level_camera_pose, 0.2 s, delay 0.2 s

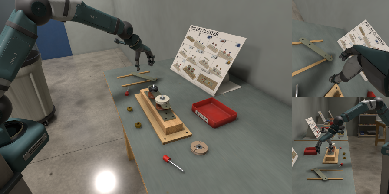R -33 376 960, 0 100 0, 73 0 69, 70, tips 15 4 125, 21 90 125, 5 90 126. Base. Camera 505, -3 51 86, 100 7 0
R492594490500600500573500569070t500500500i500500500m500500500 B500500500

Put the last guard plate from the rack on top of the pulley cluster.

R488600507500600500567500574071t500501500
